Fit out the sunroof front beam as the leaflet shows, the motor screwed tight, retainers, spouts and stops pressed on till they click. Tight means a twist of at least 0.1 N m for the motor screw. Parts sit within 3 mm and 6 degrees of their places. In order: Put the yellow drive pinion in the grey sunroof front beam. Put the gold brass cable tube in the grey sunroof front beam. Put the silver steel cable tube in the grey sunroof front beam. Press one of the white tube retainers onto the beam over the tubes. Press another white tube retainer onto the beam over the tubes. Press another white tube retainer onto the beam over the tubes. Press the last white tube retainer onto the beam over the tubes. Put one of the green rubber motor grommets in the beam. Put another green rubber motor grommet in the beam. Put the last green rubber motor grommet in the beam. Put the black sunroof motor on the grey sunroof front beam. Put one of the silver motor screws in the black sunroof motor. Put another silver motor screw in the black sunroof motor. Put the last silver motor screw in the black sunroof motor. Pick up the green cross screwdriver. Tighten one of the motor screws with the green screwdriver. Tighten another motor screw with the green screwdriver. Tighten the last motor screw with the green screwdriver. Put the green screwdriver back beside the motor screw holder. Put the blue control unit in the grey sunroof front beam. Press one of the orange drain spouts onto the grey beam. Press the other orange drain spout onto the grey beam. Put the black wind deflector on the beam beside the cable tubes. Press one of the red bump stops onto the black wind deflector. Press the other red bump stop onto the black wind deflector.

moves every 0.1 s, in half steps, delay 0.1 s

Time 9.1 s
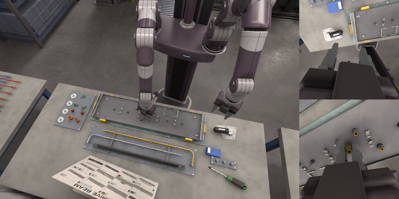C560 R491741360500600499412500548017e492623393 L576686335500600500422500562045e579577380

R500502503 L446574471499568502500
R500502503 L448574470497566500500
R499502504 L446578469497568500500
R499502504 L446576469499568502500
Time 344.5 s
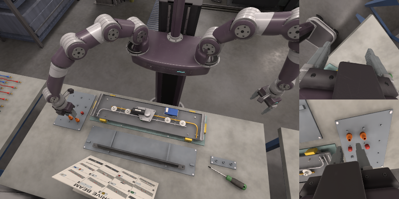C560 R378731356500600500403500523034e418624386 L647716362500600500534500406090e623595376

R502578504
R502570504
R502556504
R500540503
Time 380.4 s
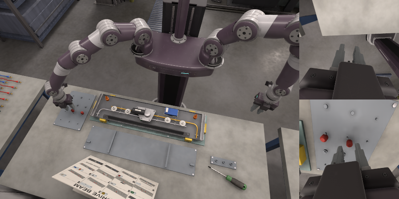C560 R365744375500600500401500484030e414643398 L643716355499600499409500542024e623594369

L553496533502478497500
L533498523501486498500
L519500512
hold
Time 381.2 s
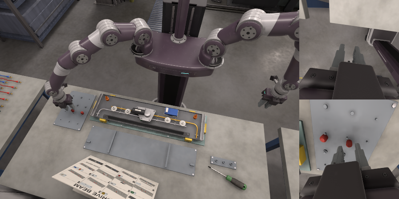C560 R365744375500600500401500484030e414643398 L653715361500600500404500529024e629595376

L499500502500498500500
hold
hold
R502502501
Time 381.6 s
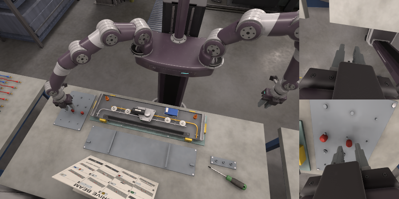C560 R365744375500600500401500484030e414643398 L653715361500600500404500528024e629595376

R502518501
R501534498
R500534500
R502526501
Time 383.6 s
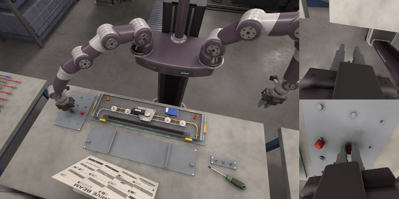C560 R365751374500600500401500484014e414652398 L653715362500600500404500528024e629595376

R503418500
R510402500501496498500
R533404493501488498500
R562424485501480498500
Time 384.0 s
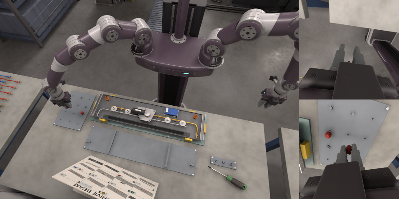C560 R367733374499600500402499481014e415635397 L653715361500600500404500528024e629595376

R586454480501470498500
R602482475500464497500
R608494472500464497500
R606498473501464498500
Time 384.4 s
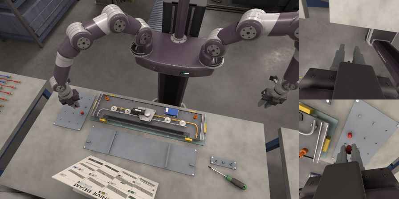C560 R386726369499600500409499459014e425618394 L653715361500600500404500528024e629595376

R606498473500462497500
R606500473500462497500
R606504473498464499500
R602512475498466499500
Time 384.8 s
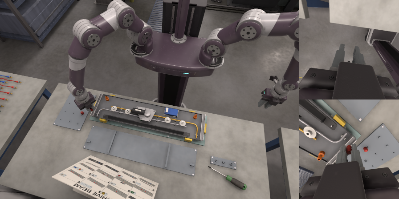C560 R410726362499600500424499435014e436610388 L653715361500600500404500528024e629595376

R577532481500474497500
R547550488500482497500e517538478 Le501500498
R524548495
R507536500
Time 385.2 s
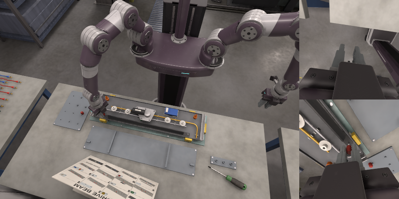C560 R425734359500600501436500423014e444613383 L653715361500600500404500528024e629595376

R502518501
R499506502
hold
R500506503
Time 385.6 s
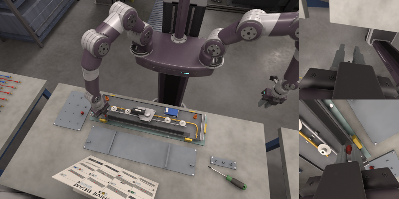C560 R425737358500600500436500423016e444617381 L653715362500600500404500528024e629595376

R499506504
R493514510
R488520516
R488524516
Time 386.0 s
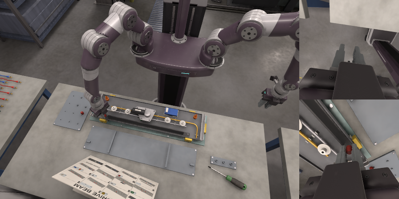C560 R425737358501600499436500423016e443617382 L653716361500600500404500528024e629595376

R488528516504498505500
R488532516
R489536514
hold
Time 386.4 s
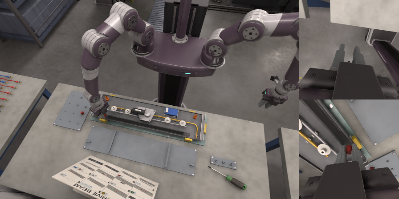C560 R425737358502600498436500423017e442618382 L654716362500600500404500528024e629594376

R493504500500500500500 L493496500
hold
R494504501
R504496501500500500500
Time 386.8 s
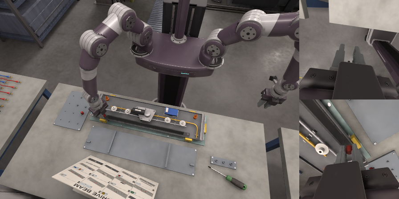C560 R423738359503600498436500423017e441618382 L652715361501600500404500528024e628595376

R506494502
hold
R499498504502500501500
R497500508
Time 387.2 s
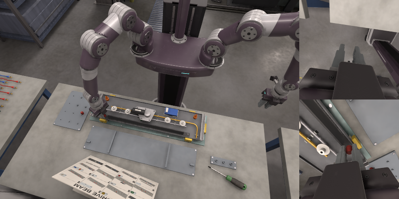C560 R424737358503600498436500423017e442617382 L653716361500600500404500528024e629595376

R497500510502500504500
R499498512
hold
hold
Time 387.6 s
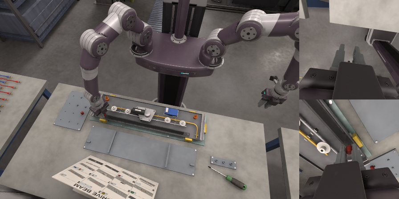C560 R424737360500600499436500423017e442617382 L653715361500600500404500528024e629595376

hold
hold
R496508505502498501500
R494514505
R495514504
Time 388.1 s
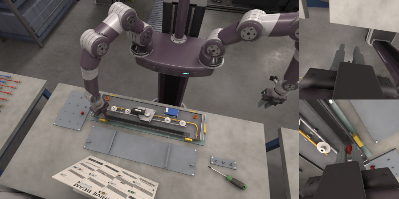C560 R424738360500600500436500423017e442617382 L653715361500600500404500528024e629595376

R497510500
R499508502
R500508503
hold
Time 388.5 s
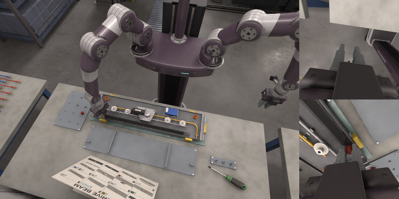C560 R423741360500600500437500423017e441620381 L653715361500600500404500528024e629595376

hold
hold
R499508502
R499516502
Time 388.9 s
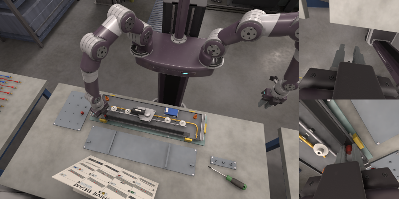C560 R423741360500600500437500423017e441620381 L653716361500600500404500528024e629595376

R499518502
R499520502
R498516503
R498510503
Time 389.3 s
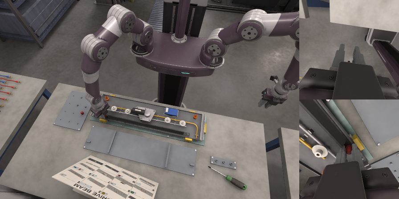C560 R423743360500600500437500423017e441622381 L653716362500600500404500528024e629595375

R499504504
R500500503
R500498503
hold
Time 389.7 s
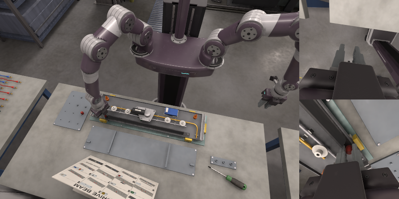C560 R423743360500600500437500423017e441621381 L653716361500600500404500528024e629595376

hold
R498498503500500500510
R498498503500500500508
R500498503
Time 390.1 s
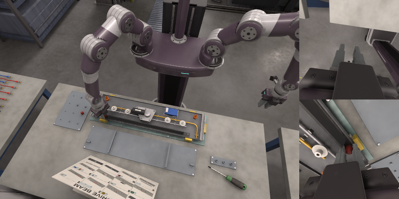C560 R423743360499600500437500423027e441621381 L653716361500600500404500528024e629595376

hold
R499484502
R496456502500502500500
R480438507500514500505
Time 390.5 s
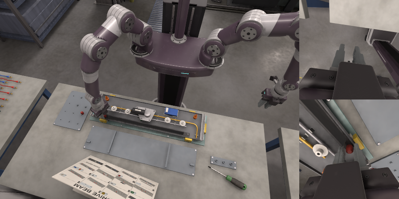C560 R423741361500600500437500423025e441620381 L653716361500600500404500528024e629595376

R452432513500534500500
R427446520500554500500
R409474523500570500500
R398494525500580500500
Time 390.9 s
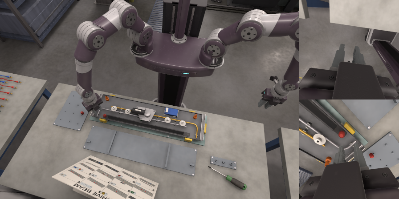C560 R414728363499600500420499440025e439611387 L653716361500600500404500528024e629595376

R395500525502584501500
R401512524502580501500
R410530522502572501500
R434550517502552501500
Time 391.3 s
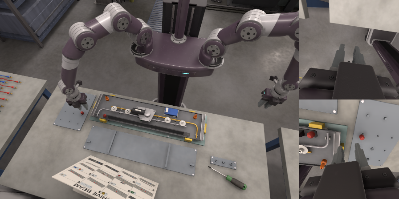C560 R392728368500600500400500497030e428617392 L653715361500600500404500528024e629595376

R464562510499528502500
R486558505
R496544502500504503500
R500526500
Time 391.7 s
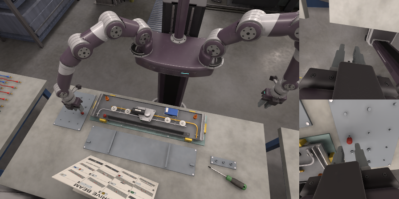C560 R382741370501600501403501522030e421631393 L653715361500600500404500528024e629595376

R502510501
hold
hold
R500518503
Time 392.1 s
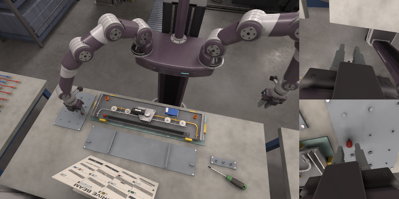C560 R382744370500600501403500523030e421634392 L653715361500600500404500528024e629595376

R500536503497500500500
R500536503
R499524502
R500512500
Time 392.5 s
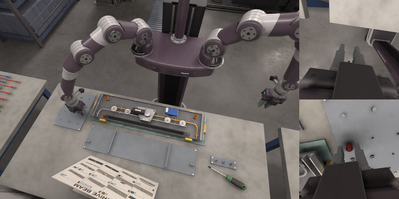C560 R382750370500600500403500523030e420639393 L653715361500600500404500528024e629595376

hold
hold
R500498503500498500470
hold
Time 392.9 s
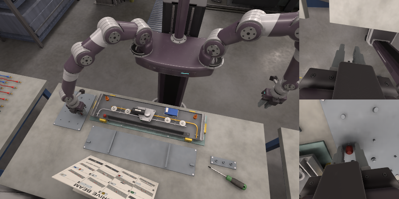C560 R382752370500600500403500523030e420641392 L653715361500600500404500528024e629595376

hold
hold
hold
hold
R497472500
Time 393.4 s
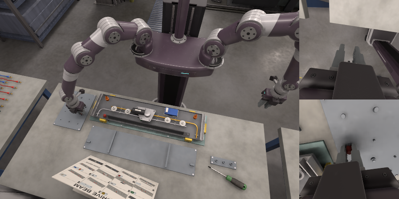C560 R382752370500600500403500522015e420641392 L653715361500600500404500528024e629595376

R494444501
R499418502
R509404502501502498500
R535408494501506498500
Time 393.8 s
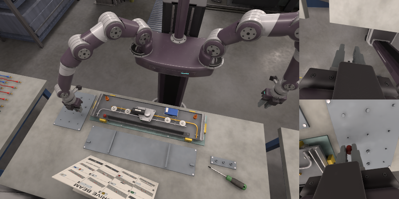C560 R382738370499600500403499523015e421631393 L653715361500600500404500528024e629595376

R564428486501512498500
R587458479500516497500
R602486475500518497500
R607498476501518498500
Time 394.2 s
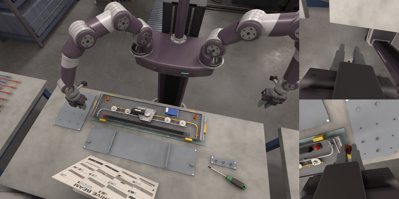C560 R397726366499600500405500532015e430614392 L653716361500600500404500528024e629595376

R607498476500518497500
R608498474500520497500
R609500476500520497500
R609500476498520499500
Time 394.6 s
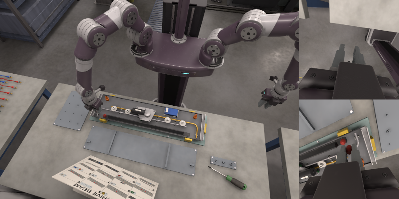C560 R420726360499600500411499546015e442608386 L653715361500600500404500528024e629595375

R607500476498520499500
R607500476500518497500
R608500474500518497500
R607500476500520497500
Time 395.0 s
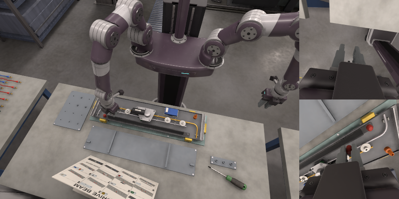C560 R444726355499600500419499558015e455605380 L653716361500600500404500528024e629595375

R607500476500520497500
R605500475500520497500
R607500476500520497500
R607498476498518499500
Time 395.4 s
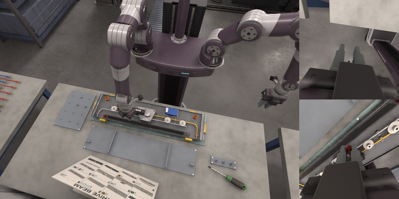C560 R468726349499600501429499570015e471604375 L653716361500600500404500528024e629595375

R606498473498518499500
R605500475498520496500
R607500476498520496500
R605498475500518497500
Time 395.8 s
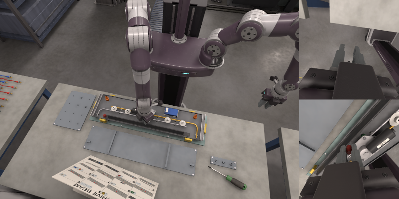C560 R491726343499600500440500580015e487605372 L653716361500600500404500528024e629595376

R607500476500520497500
R605500475500520497500
R606500473500520497500
R608498474498520499500
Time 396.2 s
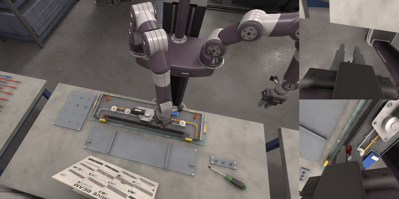C560 R515726337499600500452499588015e502608371 L653716361500600500404500528024e629595376

R607500476498518499500
R604504476500518497500
R598512477500518497500
R575534482498514499500
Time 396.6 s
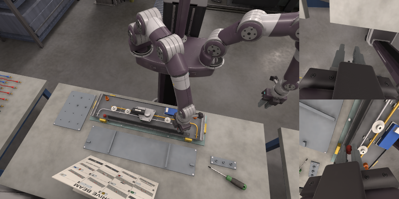C560 R539726332499600501465499594015e515614370 L653716361500600500404500528024e629595376

R547552488498510499500
R524548495
R506536502
R500520503
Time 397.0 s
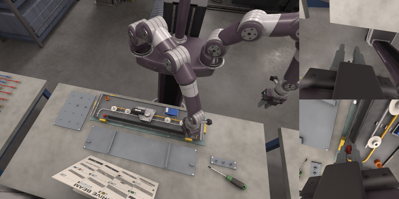C560 R548736330499600501471499596015e522626368 L653716361500600500404500528024e629595376

hold
hold
hold
R506512505
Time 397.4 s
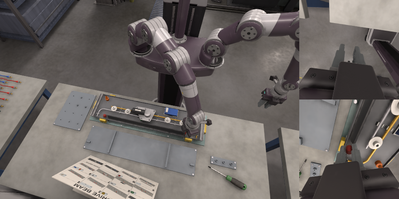C560 R548737329499600500471500596016e523628368 L653716362500600500404500528024e629595376

R512516507500500497500
R515520507
R518522509
R518526509
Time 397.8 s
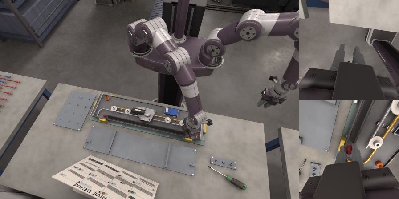C560 R548737329497600500471499596017e524628368 L652715361500600500404500528024e629595375

R517530508
R517534508
R517536508
R504500498500500500500 L504502498
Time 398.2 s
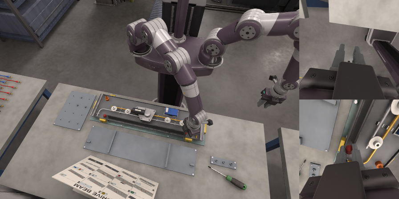C560 R548737329496600500470499595017e524629368 L652715362501600500404501528024e629595375

hold
hold
hold
hold
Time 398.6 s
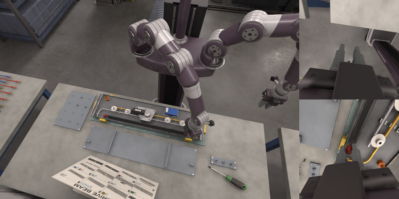C560 R550737329496600500470499595017e525629368 L654716361500600500404500528024e629595376

R495498506500502497500
R501500508501502496500
R504500508501502496500
R504500508499502494500
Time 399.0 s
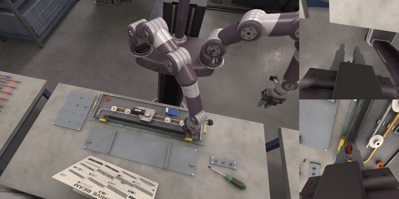C560 R549737330498600500471499596017e524629368 L653716361500600500404500528024e629595376

R500500507
hold
hold
hold
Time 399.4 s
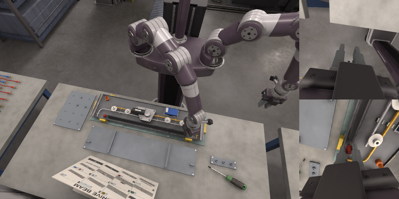C560 R550738331500600500472500596017e523628369 L653716361500600500404500528024e629595376

hold
hold
hold
R498498503
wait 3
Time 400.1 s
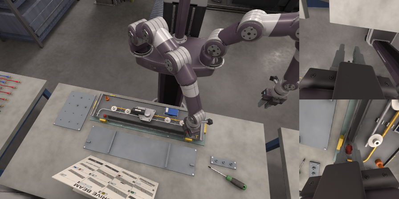C560 R550737331500600500472500596017e523628369 L653716361500600500404500528024e629595376

R502506501
R506512499500498500500
R504512501
R500508503
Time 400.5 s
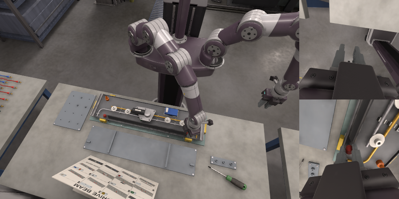C560 R551739330500600500471500596017e524630368 L653716361500600500404500528024e629595376

R499506502
R499506502
R499504502
hold
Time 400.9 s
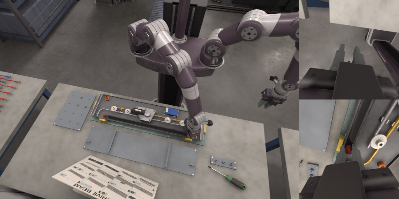C560 R551741330500600500471500596017e524631368 L653716361500600500404500528024e629595376

hold
R498508503
R498516503
R499518502
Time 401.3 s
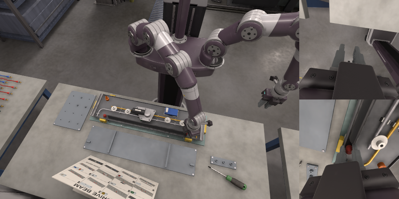C560 R551743330500600500471500596017e524632368 L653716361500600500404500528024e629595376

R499518502
R498514503
R498508503
R498502503
